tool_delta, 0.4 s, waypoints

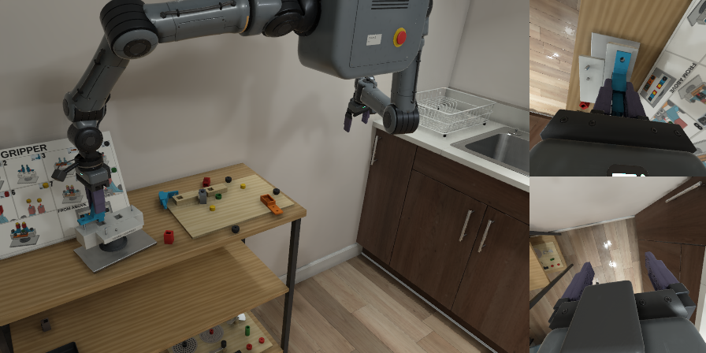R 423 611 1676, 3 95 31, 82 -21 54, 94. L -440 622 965, 0 100 0, -71 0 70, 23. Base. Camera 775, 2 47 88, 100 -4 0

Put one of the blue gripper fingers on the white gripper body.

R500500500 L499498516500500500477 B500500500
